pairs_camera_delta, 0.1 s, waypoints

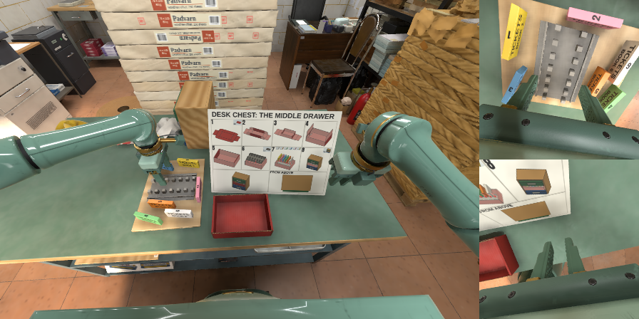R 279 61 500, -2 50 87, 100 0 2, 20. L -256 46 605, 1 65 76, 6 76 -65, 68. Base. Head -2 50. Camera 589, 0 -64 -77

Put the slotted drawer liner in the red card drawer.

R: position x=+0 y=+0 z=+0 | L: position x=+2 y=+36 z=+35 rotation rx=+0.1 ry=-0.5 rz=-0.5 | base forward=+0 left=+0 turn_left=+0.0 | head pan=+0.3 tilt=-0.3
